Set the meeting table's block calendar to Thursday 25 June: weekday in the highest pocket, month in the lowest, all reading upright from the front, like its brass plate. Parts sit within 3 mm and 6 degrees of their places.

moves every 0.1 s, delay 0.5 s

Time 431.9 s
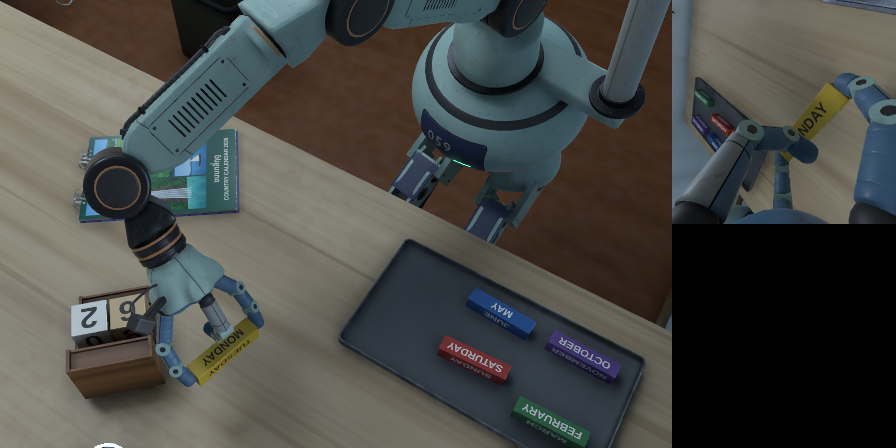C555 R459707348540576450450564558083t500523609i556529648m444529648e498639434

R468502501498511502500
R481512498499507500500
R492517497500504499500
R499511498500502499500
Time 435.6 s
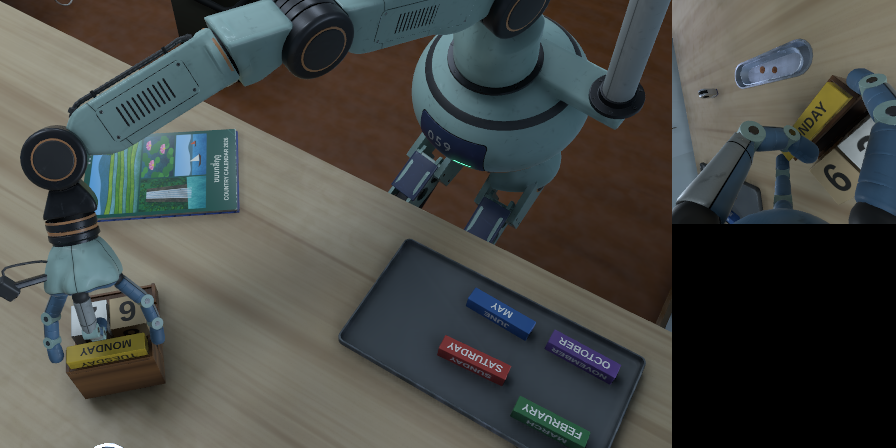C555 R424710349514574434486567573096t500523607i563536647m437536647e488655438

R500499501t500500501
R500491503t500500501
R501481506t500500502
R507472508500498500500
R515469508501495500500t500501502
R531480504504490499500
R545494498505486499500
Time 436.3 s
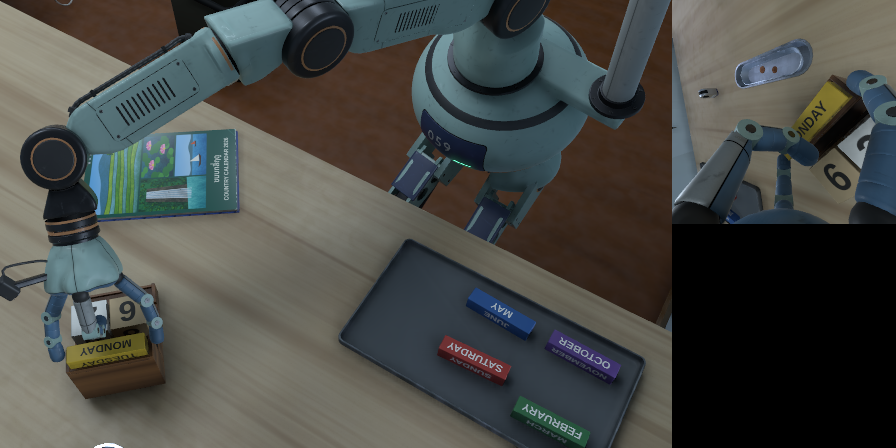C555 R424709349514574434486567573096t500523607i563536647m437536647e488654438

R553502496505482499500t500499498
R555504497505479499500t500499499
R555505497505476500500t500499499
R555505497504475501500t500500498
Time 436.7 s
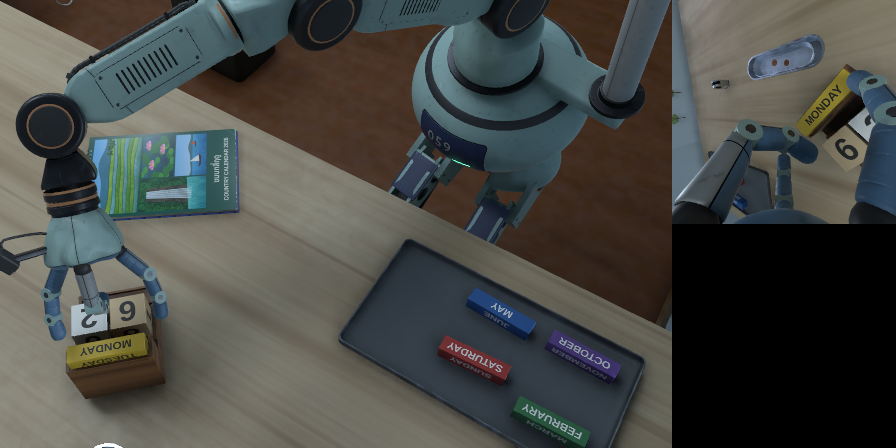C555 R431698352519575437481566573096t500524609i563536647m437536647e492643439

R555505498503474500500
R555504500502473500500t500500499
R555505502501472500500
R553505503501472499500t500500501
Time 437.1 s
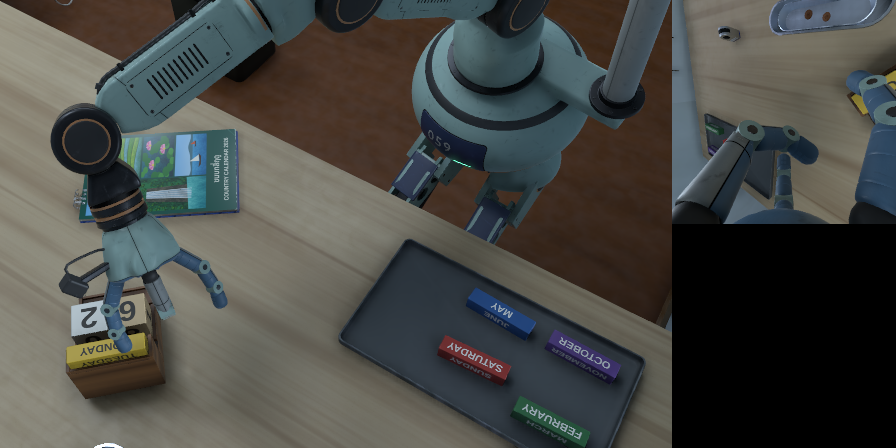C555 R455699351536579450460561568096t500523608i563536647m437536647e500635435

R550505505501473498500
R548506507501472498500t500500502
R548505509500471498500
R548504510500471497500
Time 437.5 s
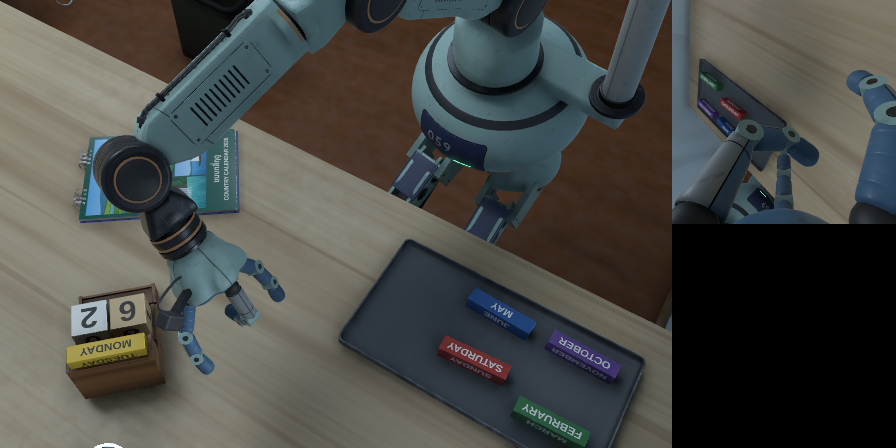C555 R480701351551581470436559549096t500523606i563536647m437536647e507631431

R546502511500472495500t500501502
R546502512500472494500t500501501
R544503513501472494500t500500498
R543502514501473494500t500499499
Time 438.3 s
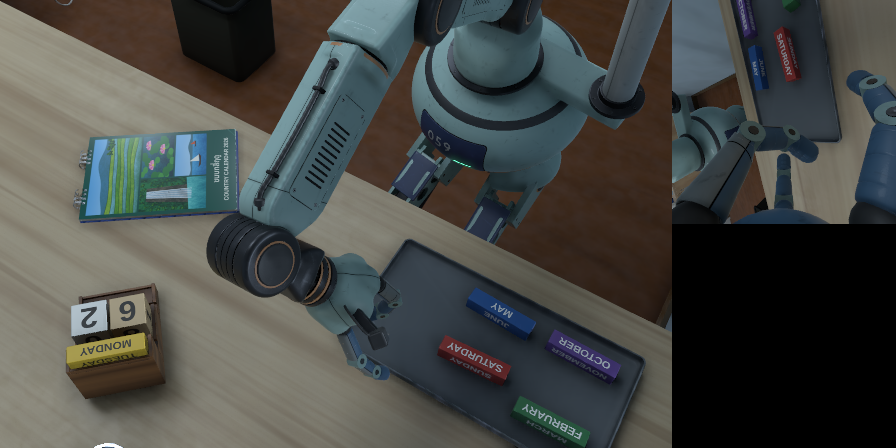C555 R521704361563575520426566487097t500524609i563536647m437536647e522630420

R543508512504478491500
R537513512505481492500t500500501
R526521511505487494500
R514527509504493497500t500500501
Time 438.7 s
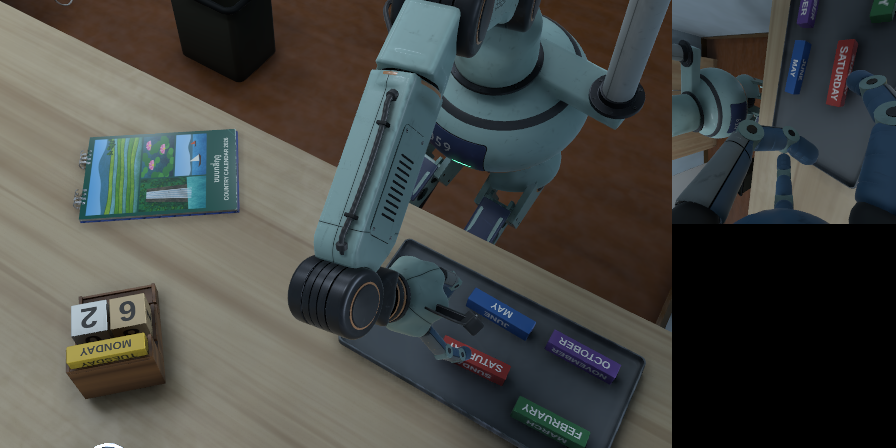C555 R540705367558568546444573462096t500523606i563536647m437536647e531630415

R507525507t500500502
R504520505501500499500
R502511503t500500502
Rt500501500
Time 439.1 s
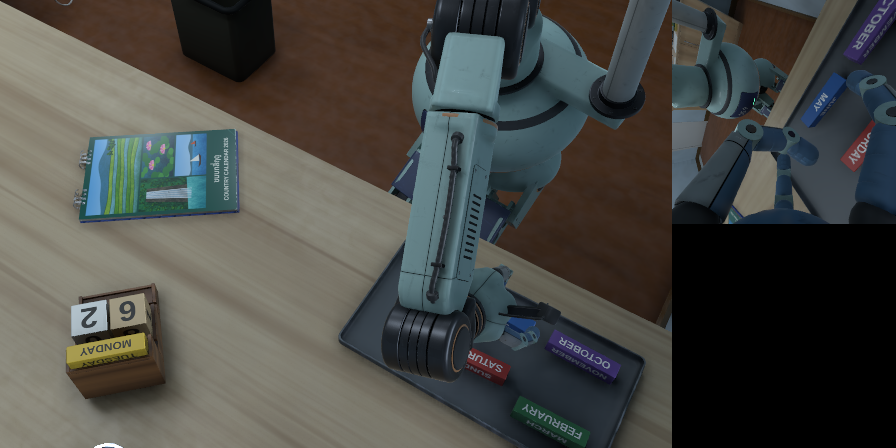C555 R555710373549558565465581454096t500523607i563536647m437536647e539635409

R500500500t500500498
hold
R500501500
R502508503t500500499
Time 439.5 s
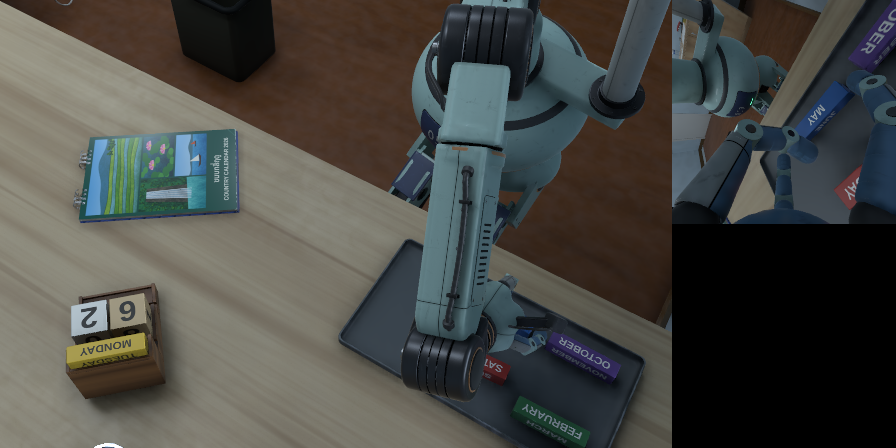C555 R558719375549555567468583455096t500523609i563536647m437536647e540639406

R504515505500500501500t500500499
R505518507
R504519508
R503515507t500500501
R502510504
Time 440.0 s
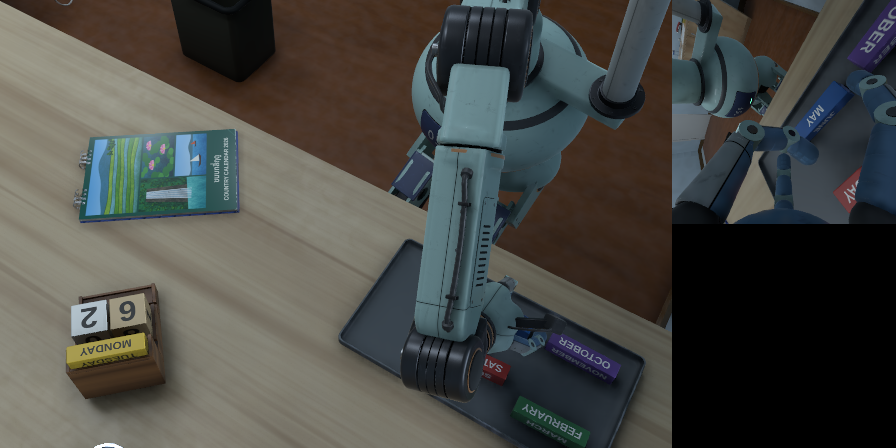C555 R558720376549556567467583455096t500523607i563536647m437536647e540639406

R502505501
Rt500500502
R500500500
Rt500500502
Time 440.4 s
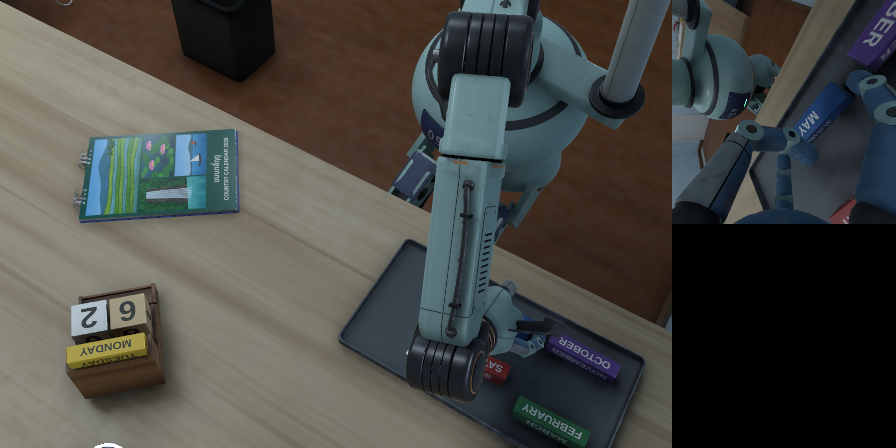C555 R560728379549556567467583455096t500523606i563536647m437536647e540641406

Ri495498500m504498500
Rt500500498i488493503m512493503
Rt500499498i488493502m512493502
Ri488493501m512493501
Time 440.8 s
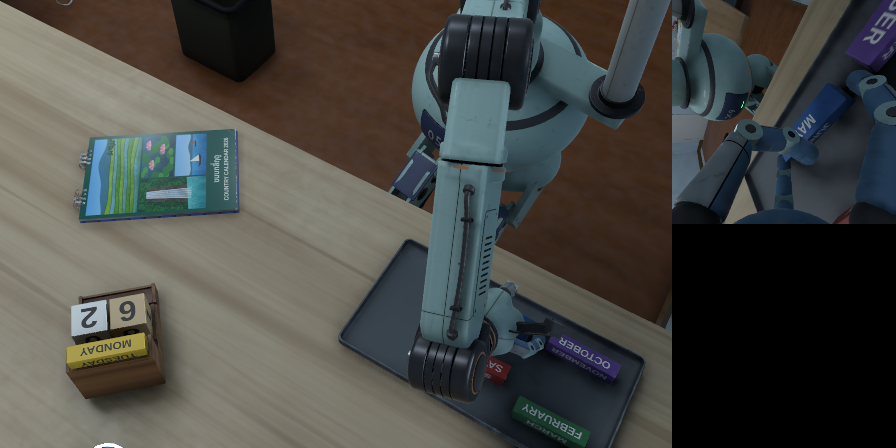C555 R560729379549556567467583455096t500523609i563536647m437536647e540641405

Rt500500498i487494501m513494501
Ri488496501m513497501
Rt500500499i488498501
hold
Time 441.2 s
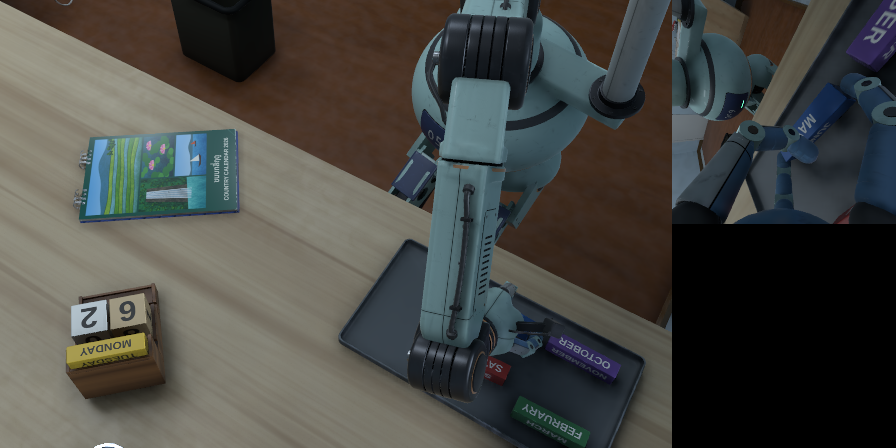C555 R560729379549556567467583455085t500523608i556531648m444531649e540641405

Rt500500501
hold
hold
R500490500
R498479500500500501500
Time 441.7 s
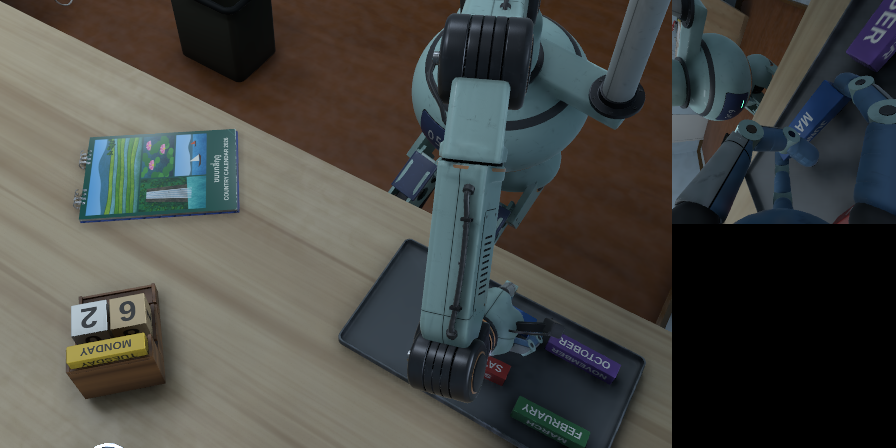C555 R560729379549556567467583455083t500523607i556529648m444529649e540641405

R491473502499504506500
R483474505498509512500
R473483506497513518500
R466494506496515522500
R464500506496517525500
R467502505496517526500
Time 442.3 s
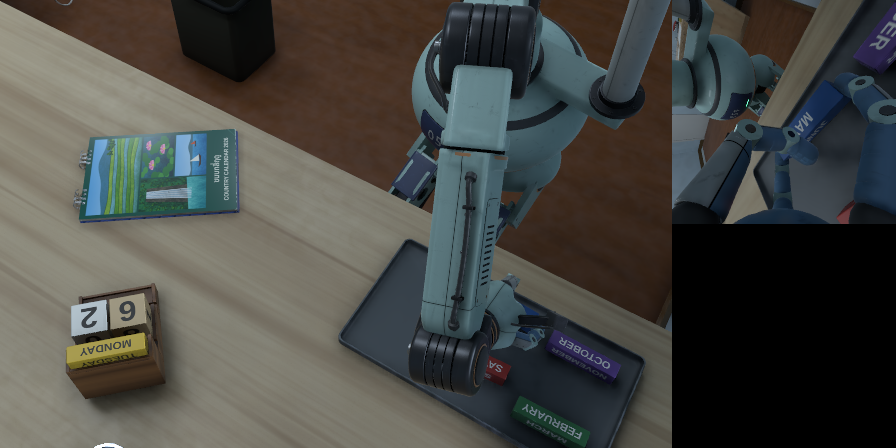C555 R559722379548558566462581455083t500523607i556529648m444529649e540635408

R469503505496517526500
R469504505495517526500
R469506504495518526500
R470507504495518526500
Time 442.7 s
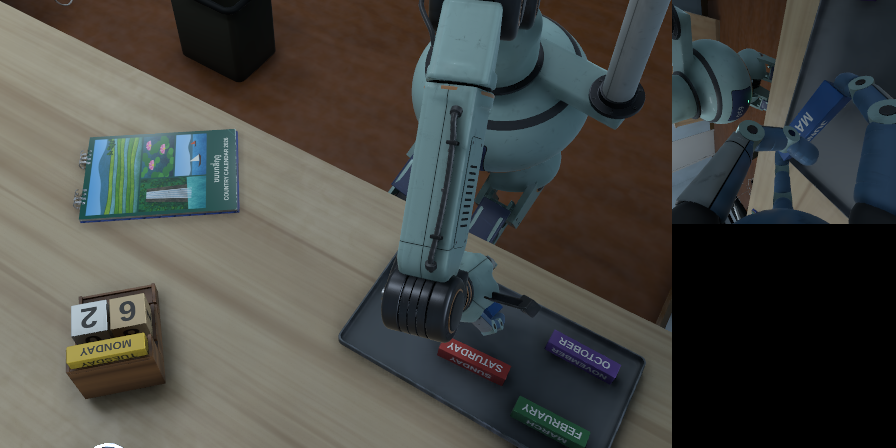C555 R545718382540575552430562464083t500523607i556529648m444529649e537622419

R471507502496517526500
R471506501496517526500
R469507501496517526500
R467507501496517526500
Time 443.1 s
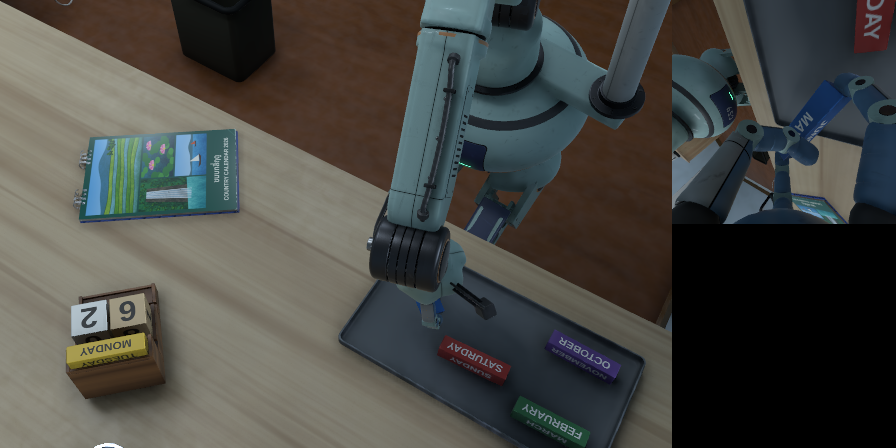C555 R531721384520590539405528484083t500523607i556529648m444529649e537613427

R465507500496517525500
R463508500496516525500
R461511502496515524500
R463514503497514522500
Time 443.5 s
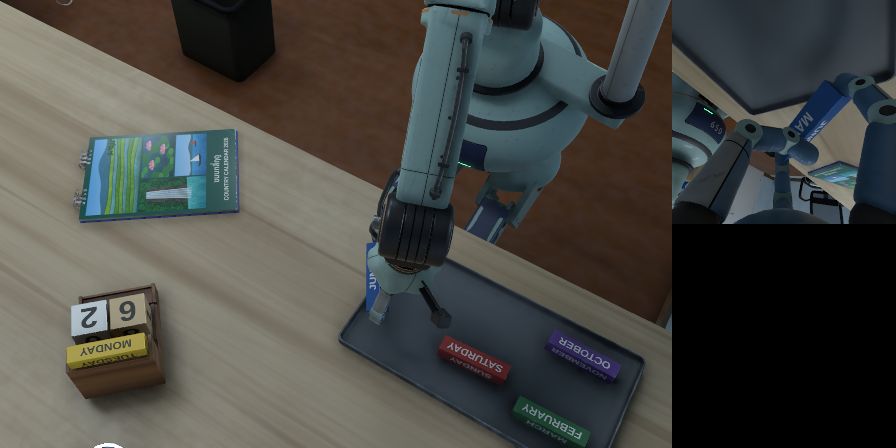C555 R517724385494595532401491510083t500523607i556529648m444529649e538610430

R472520502497512518500
R481526501498509515500
R490525500499506510500
R496521500499503506500
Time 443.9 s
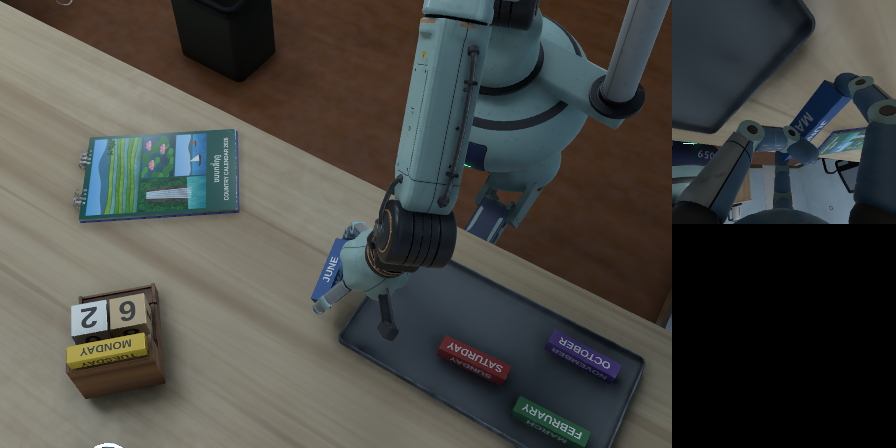C555 R500727385469590531416458535083t500523607i556529648m444529649e537613427

R499514501
R500507501500500501500
R500503500
hold
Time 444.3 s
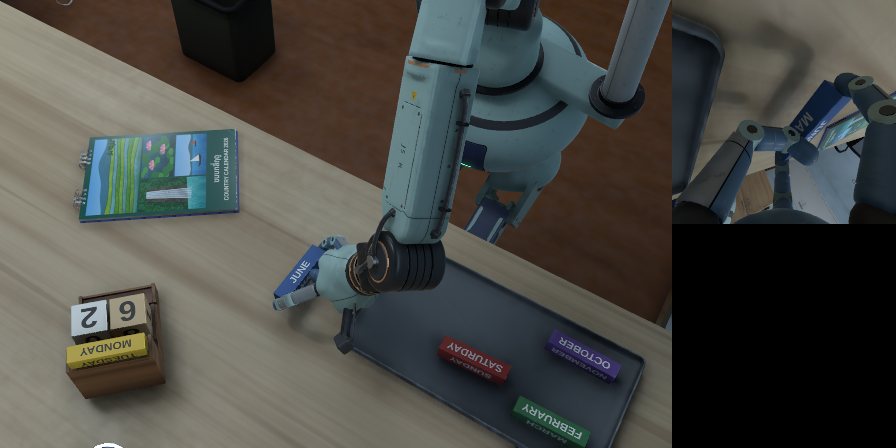C555 R490737386455582535433443548083t500523607i556529648m444529649e534621421

hold
hold
Rt500501503i506503500m494503500
Rt500500501i507504499m493504499
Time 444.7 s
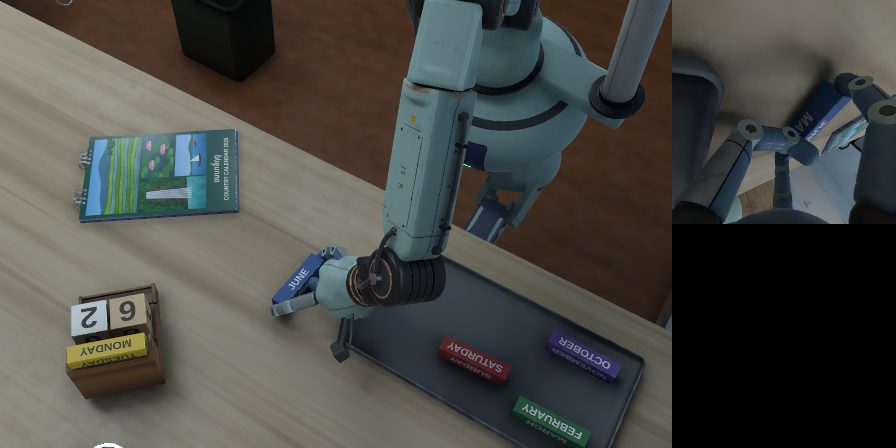C555 R490741386453581535435442549083t500523607i556529648m444529649e534623419

Rt500500499i508504499m492505499
Ri507505498m493505498
Rt500499498i503504499m497504499
Ri500503500m500502499
Ri498501500
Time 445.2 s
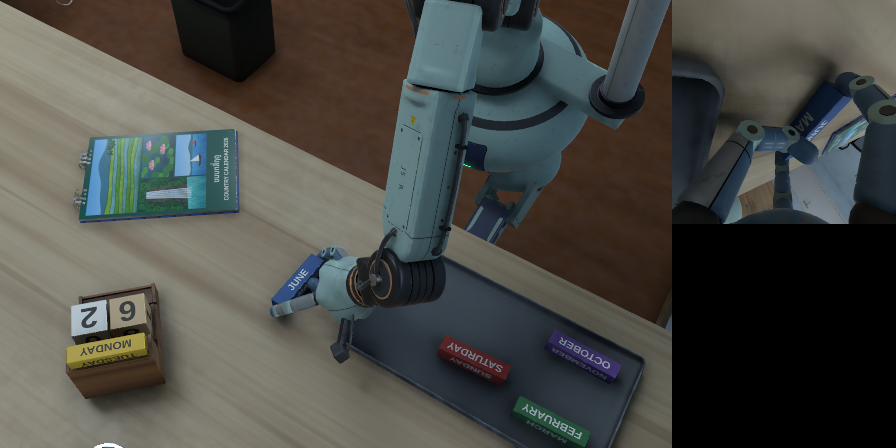C555 R490741386453581535435442549089t500524609i559531648m441531649e534623419

hold
Ri499500500m501501500
Rt500501501
hold
hold
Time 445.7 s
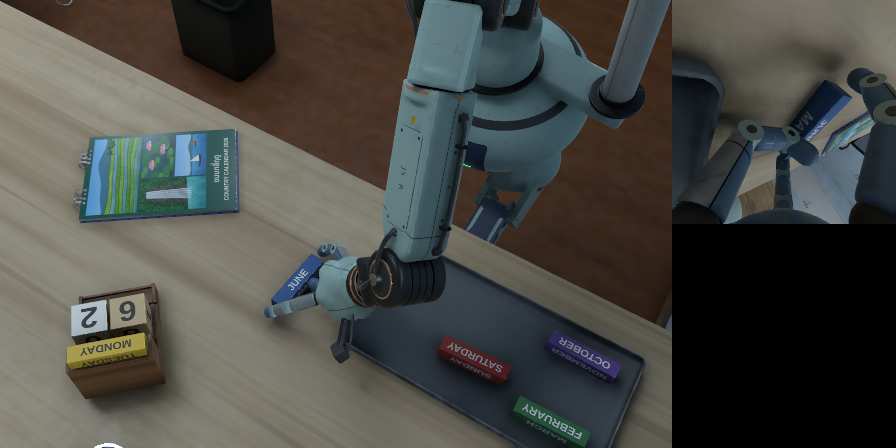C555 R490741386453581535435442548096t500523606i563536647m437536647e534623419

R502492499499500498500t500500502
R503485498497500495500t500500502
R502484499492500489500t500500502
R501486501487501483500
R499487502485501479500t500500498
R497488502484500478500
R495489501485500479500
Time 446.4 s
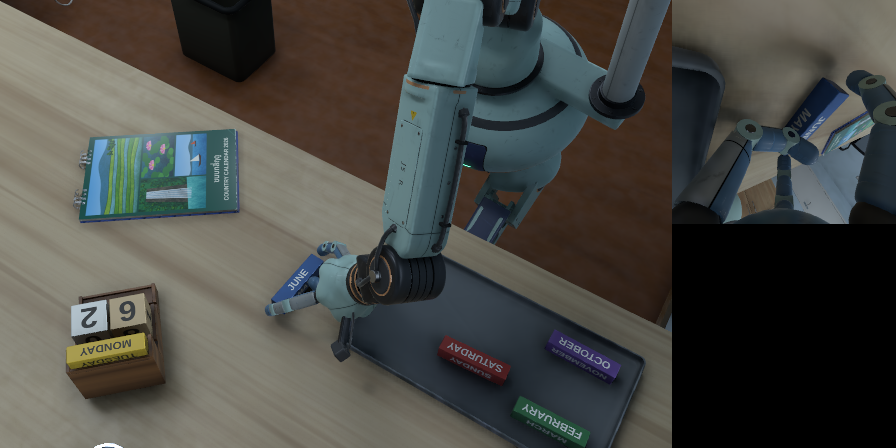C555 R491738386456584533433445550096t500523608i563536647m437537647e534620421

R495490502486500480500t500500499
R495492503486500481500
R494492504486500480500
R494493505486500479500
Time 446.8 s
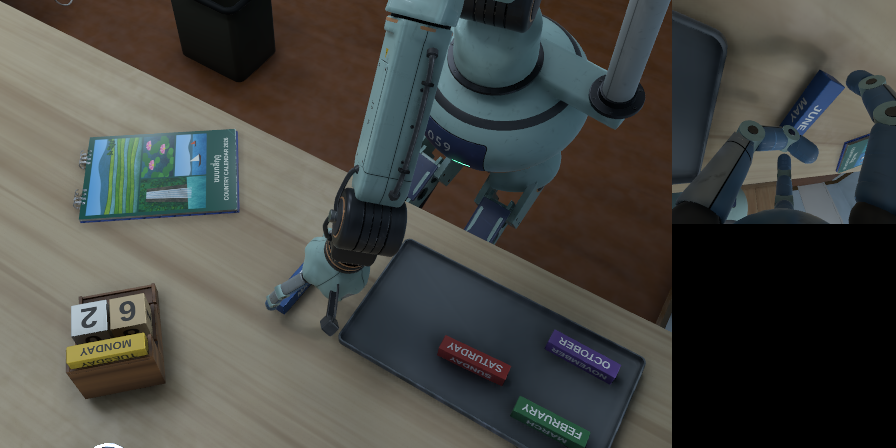C555 R491732386482597514422477558096t500523608i563536647m437537647e530611433

R493493505485500479500
R492493506484501478500t500500501
R491493506483501477500
R491495506484500479500t500500502
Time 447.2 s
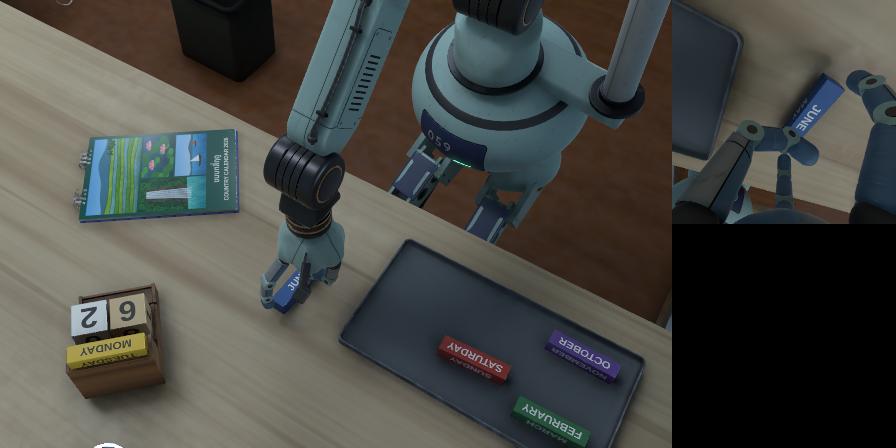C555 R490728386510599493421512559096t500523606i563536647m437537647e524608441

R491496505487500482500
R494498505491500487500t500500502
R496501504494500491500t500500501
R498501502t500500498
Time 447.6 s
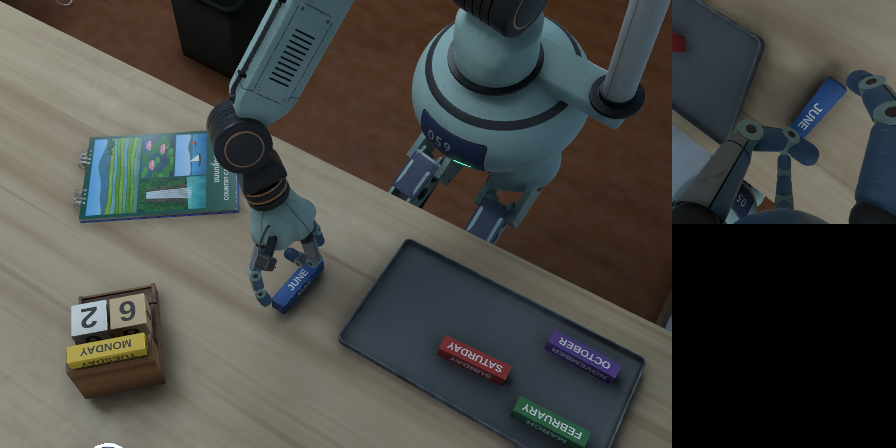C555 R488725388539587470431549553096t500523607i563536647m437537647e514612445

R499501501499500498500t500499499
Rt500499499
Rt500500498
R500501500
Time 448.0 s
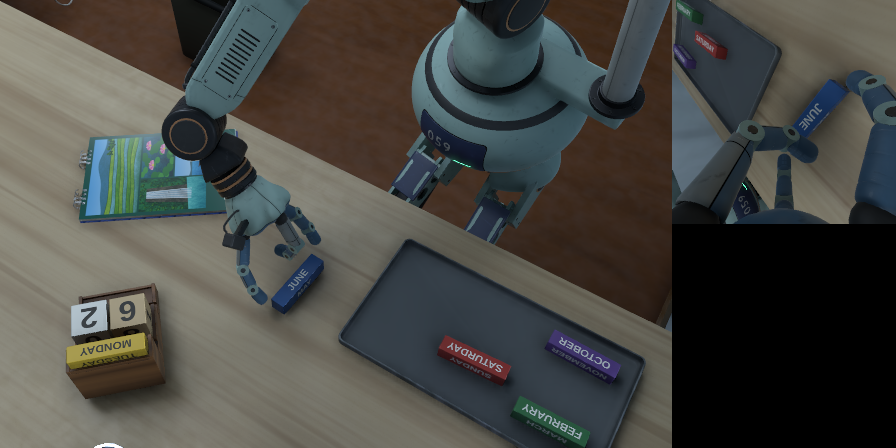C555 R485723390555572458443569544096t500523610i563536647m437537647e505618447

R501505499500499501500
R503510499
R504514499t500500501
R503514499
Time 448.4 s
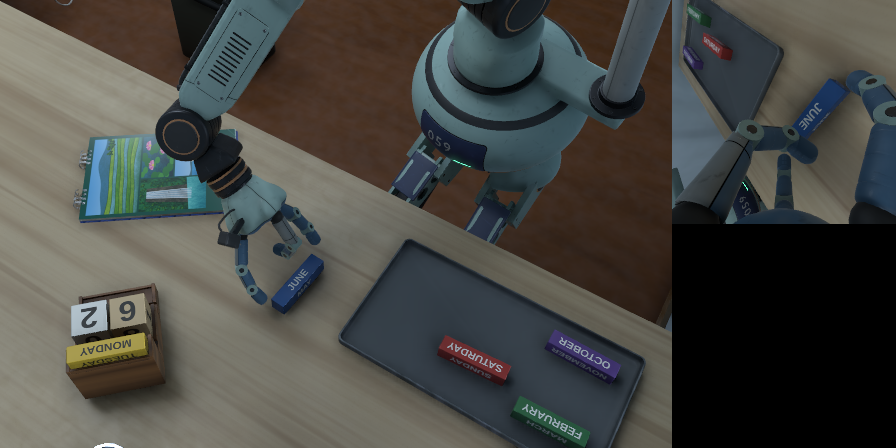C555 R485724390557571457444571543096t500523607i563536647m437537647e504619447

R503512499t500500502
R502508499
R501504499t500500502
hold
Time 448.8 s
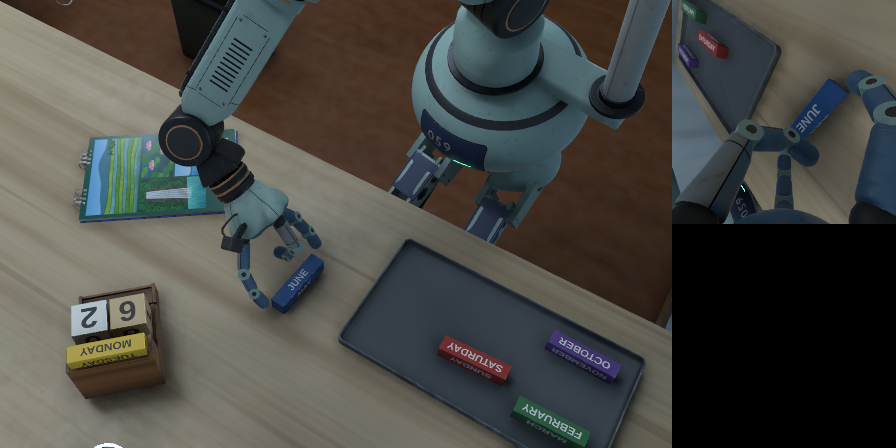C555 R486727389556571458443570542096t500523606i563536647m437537647e503621446

hold
Rt500500498
Ri495498500m504497500
Ri488493502m512493502
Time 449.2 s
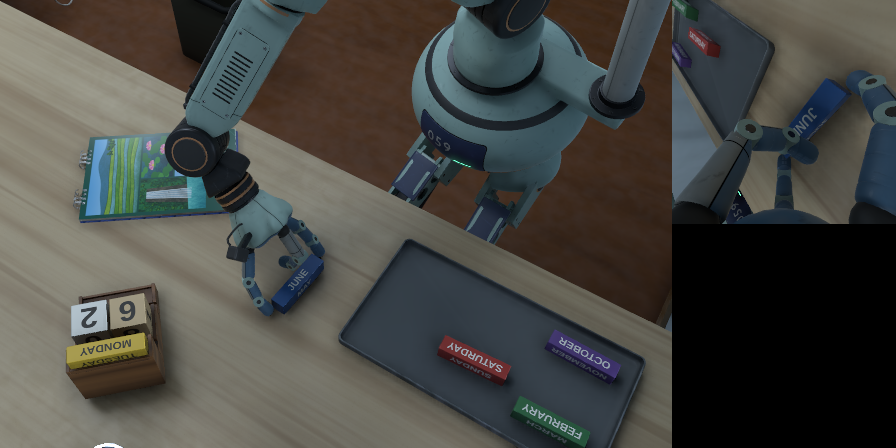C555 R487731389556571458443570542096t500523608i563536647m437537647e502622445

Rt500500498i488493502m512493502
Rt500500499i488493502m512493502
Ri487494501m512494501
Ri487496501
Rt500500501i488498501m512497501
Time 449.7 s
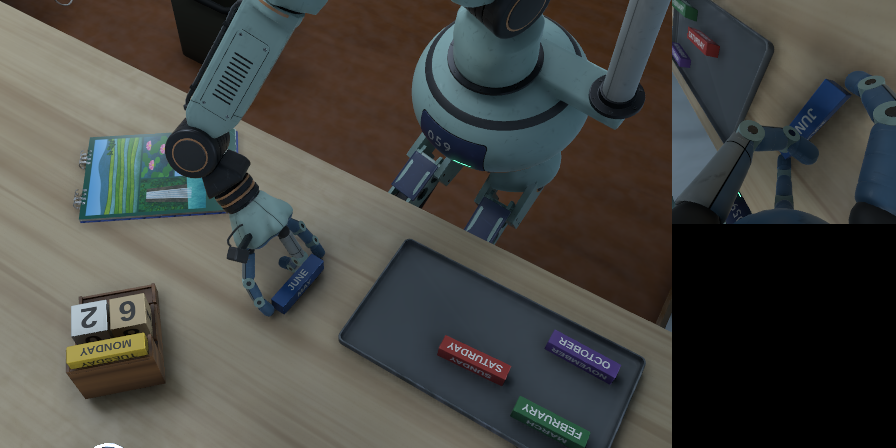C555 R487731389556571458443570542089t500523607i558534647m442534647e502622445

Rm512499501
Rt500500502
hold
hold
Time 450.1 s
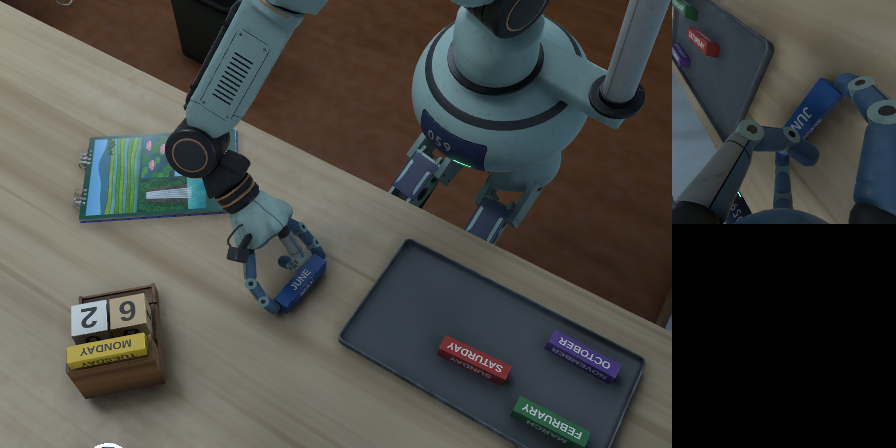C555 R487731389556571458443570542083t500523606i555529648m444529648e502622445

R500489500
R499478501499499501500
R496471502496493505500
R493469502493487511500
R485474501491482515500
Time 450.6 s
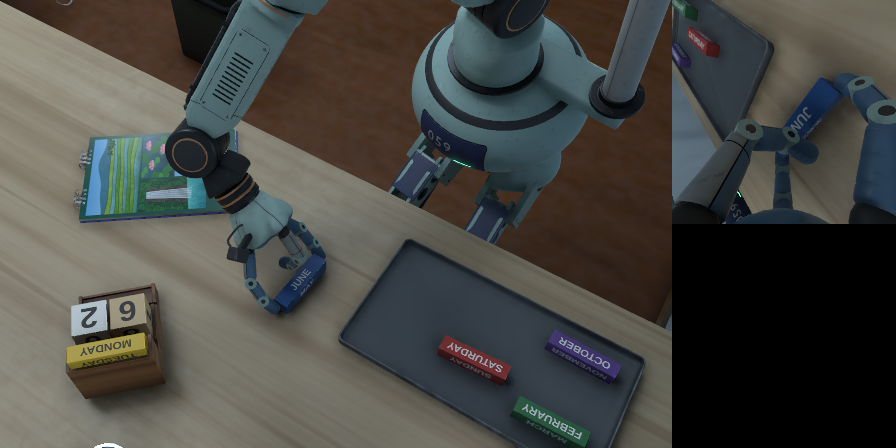C555 R487731389556571458443570542083t500523608i556529648m444529648e502622445

R478484501489479517500
R474493501488478519500
R473498502488477520500
R475501502489478519500
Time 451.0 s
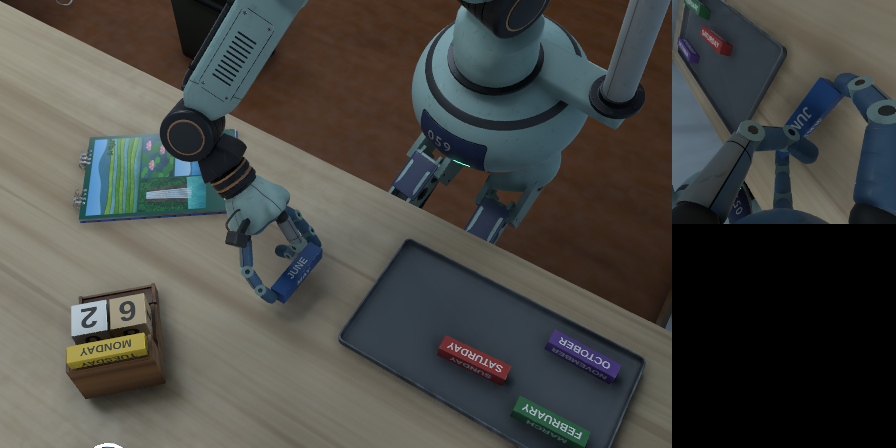C555 R485720390554574459433567532083t500523608i556529648m444529648e507616448

R475503503489478519500
R476504504488478519500
R476504504488477520500
R476504504489478520500
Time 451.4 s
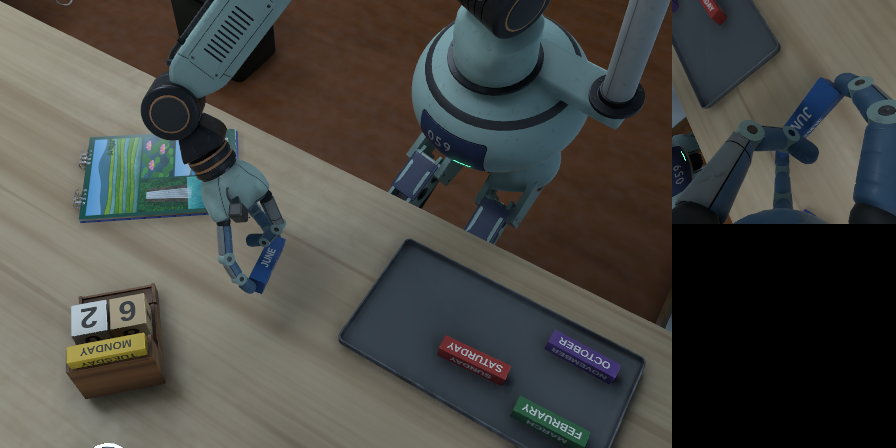C555 R474716390545581463412548497083t500523608i556529648m444529648e507614449

R475504503489478519500
R474505502488479518500
R472505501488478519500
R471504501489479519500
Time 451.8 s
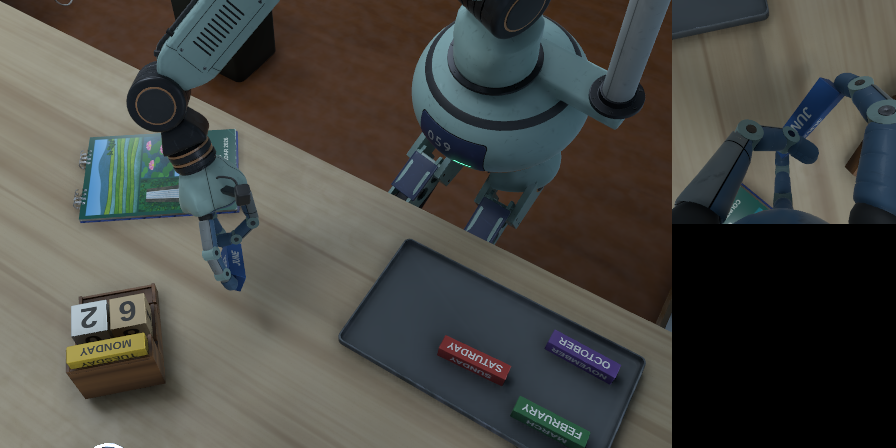C555 R463717392534586462410517460083t500523608i556529648m444529648e506615450

R471504500489479519500
R469505500488479519500
R468505499488478519500
R465505498488478519500
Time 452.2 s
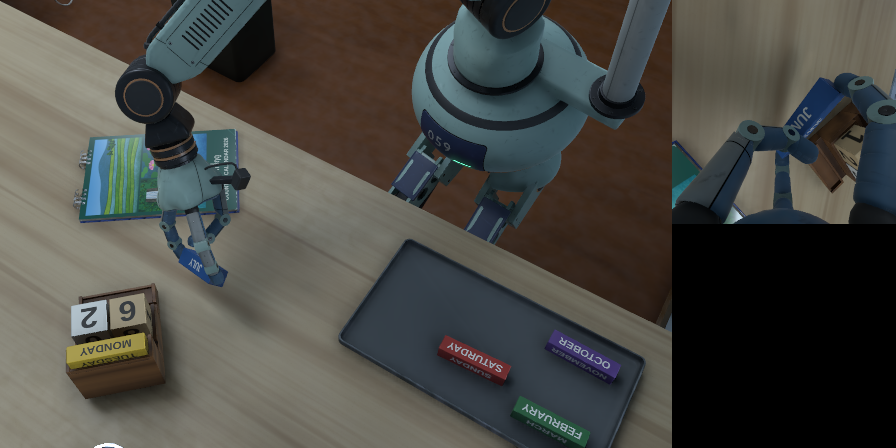C555 R451720393523587456428484432083t500523608i556529648m444529648e503617452

R464504496489479519500
R464503495489481517500
R466504495490483515500
R471508496492486513500
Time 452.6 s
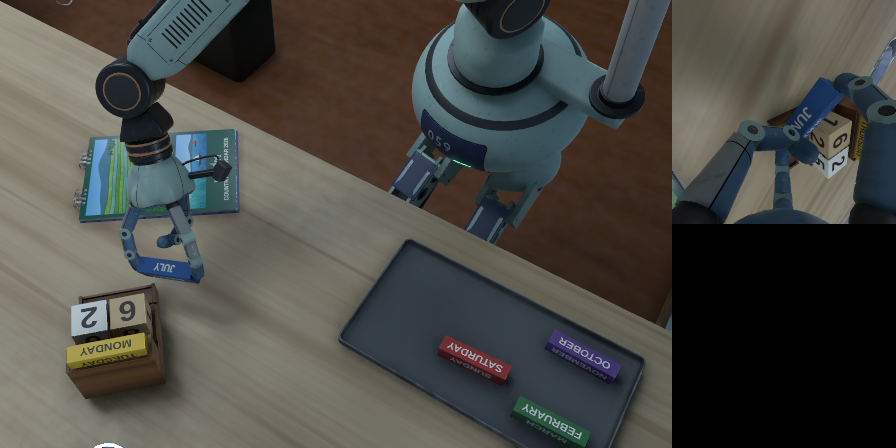C555 R438721393514584447461456419083t500523608i556529648m444529648e497622453

R479512496494489510500
R488515496495493507500
R494516496496495505500
R498510498498498503500
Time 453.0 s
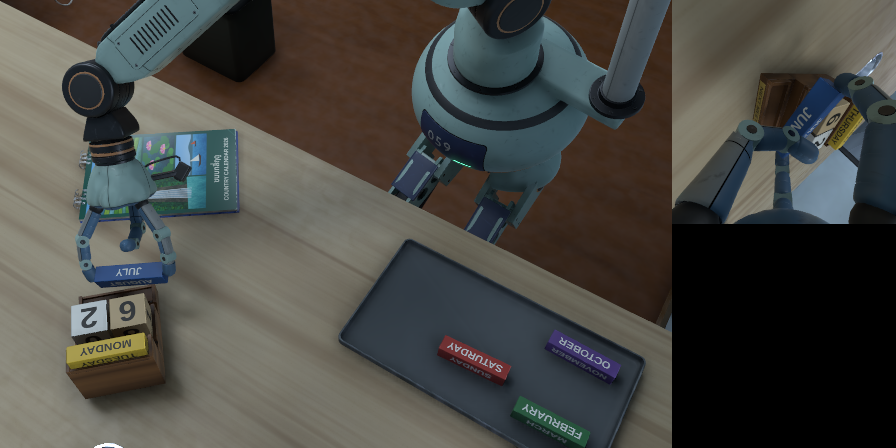C555 R422723391511578438499438421083t500523608i556529648m444529648e488634454

hold
hold
hold
R500504499
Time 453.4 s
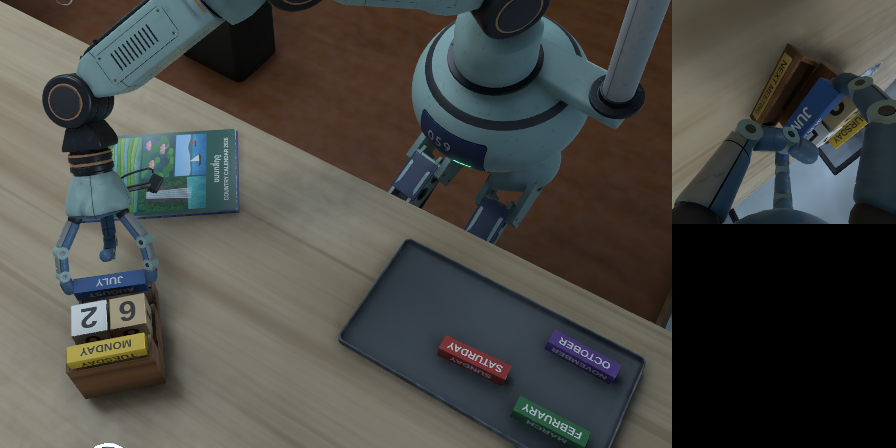C555 R416729389510575434517434427083t500523608i556529648m444529648e483643455

R500508499501499500500
R500508499
R500506500
R501504500
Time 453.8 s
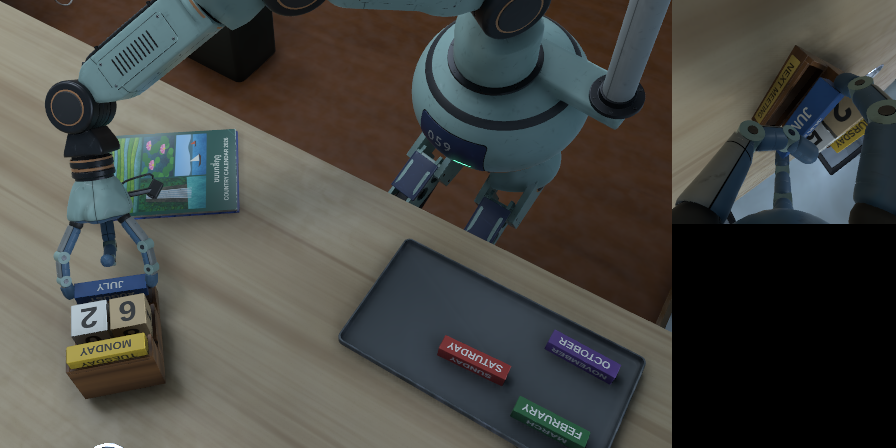C555 R416730389510574434517433427083t500523608i556529648m444529648e483643455

R502502499
R502501498
R502501499
R501503500498500499500
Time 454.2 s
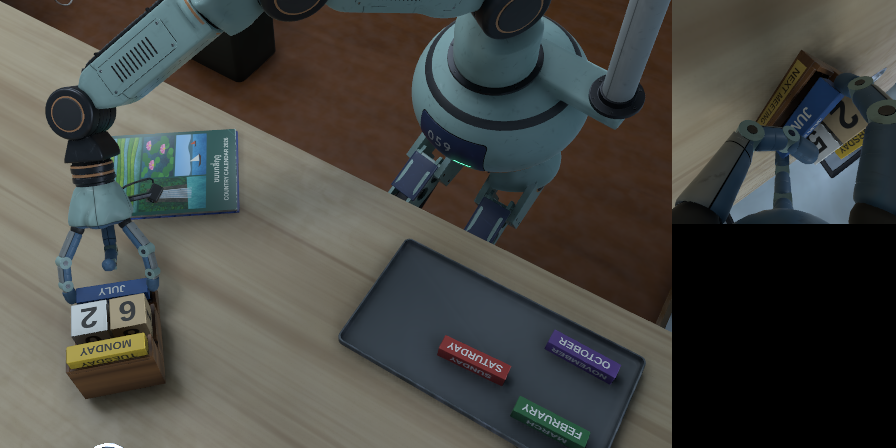C555 R416733389510575435518434427083t500523608i556529648m444529648e483646454

R501504500497500497500
R500505500497500497500
R500505500497500497500
R500505500497500497500
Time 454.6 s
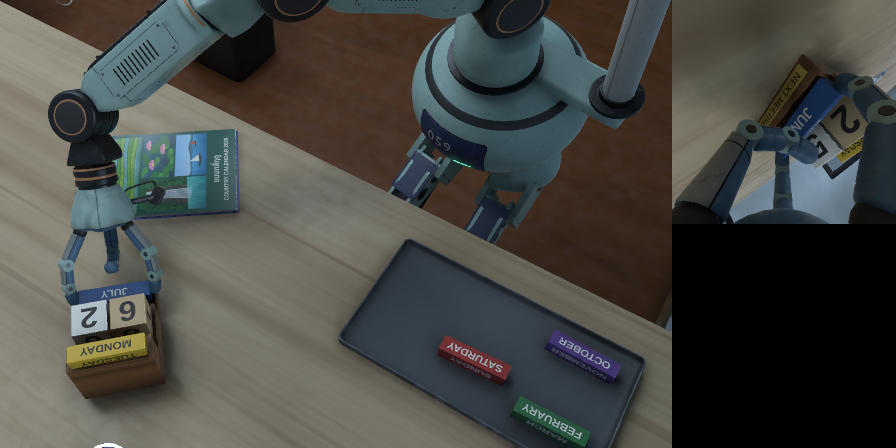C555 R416733388510575435518434427083t500523608i555529648m444529648e483645454

R499504500498500498500
R499502500
hold
hold
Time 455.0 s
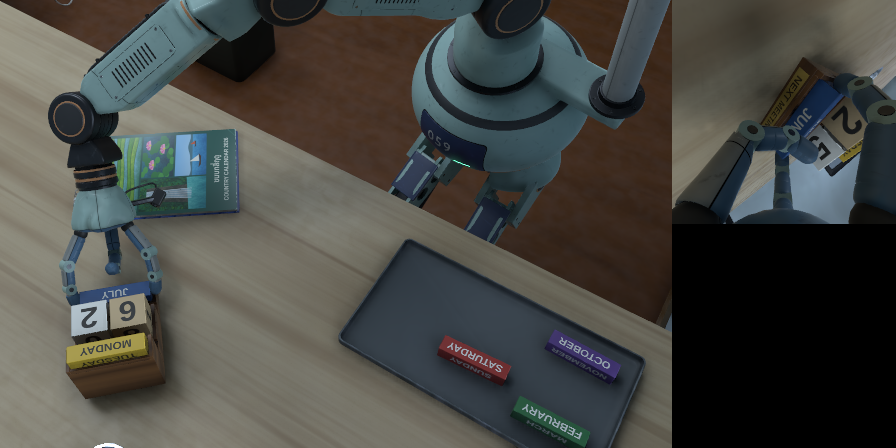C555 R417735388513571431515430430083t500523608i555529649m444529648e481649455

Rt500500499i506503500m495503500
Rm494503500
Ri508505498m494504499
Ri507505498m494504499
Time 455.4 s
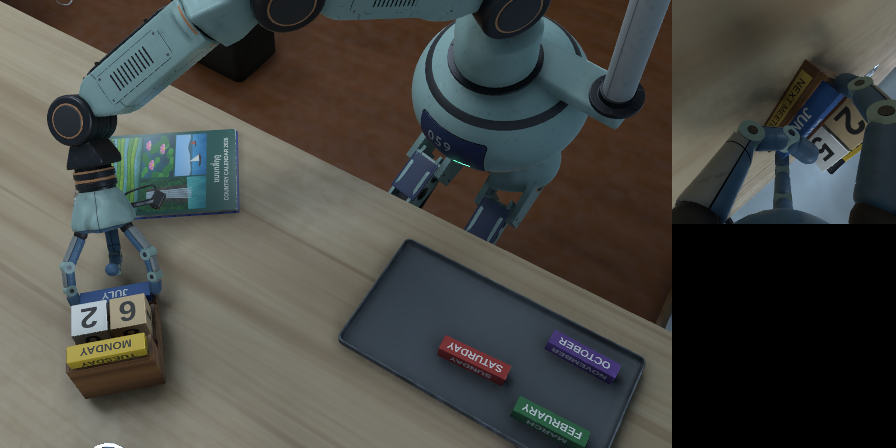C555 R416736388515570430514428432083t500523608i555529649m444529648e480651455

Rt500500501i503504499m497503499
Rm499502499
Rt500500502i499501500m501502499
hold
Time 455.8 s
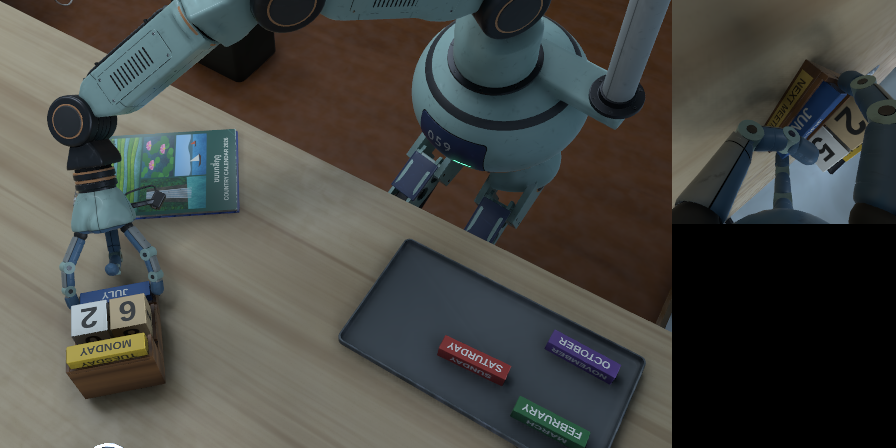C555 R416736388515570430514429431091t500524607i561532648m439532648e480651455

hold
Rt500500498
hold
hold
R499492503t500499498i500501499
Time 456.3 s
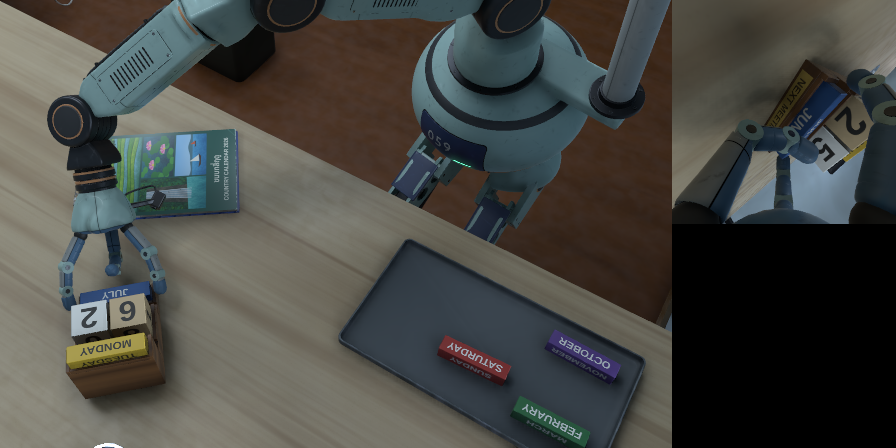C555 R416736388515570430514429431096t500523610i563536647m437536647e480651455

R499483505
R498473506
R498465506499499500500
R498461510t500500501
R498462513500498500500
R498476509t500501502
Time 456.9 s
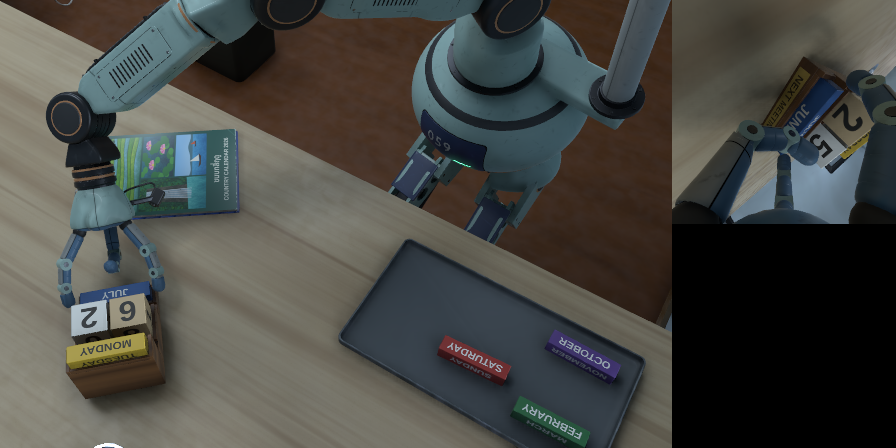C555 R416733389514570430514429431096t500523606i563536647m437536647e481648456

R499493503
R500500500t500501502
Rt500500502
R500498501t500488516i477486500m523487500
